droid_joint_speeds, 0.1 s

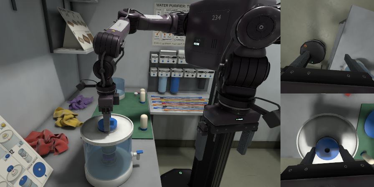R joints 91 9 -110 66 -72 10 -9, 556 -46 993, 0 0 -100, -39 -92 0, 71. L joints 124 66 -135 123 -72 4 -147, 381 300 1048, 0 0 -100, 94 -33 0, 110. Torso joints 858. Base. Camera 726 469 1322, -48 -80 -36, -86 50 3

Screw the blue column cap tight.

[-0.14, 0.03, 0.08, -0.07, 0.03, -0.11, 1.91, 0.44, -0.08, -0.04, -0.03, -0.04, 0.09, -0.05, -0.01, 0.00, 0.030, 0.000, 0.000, 0.00]
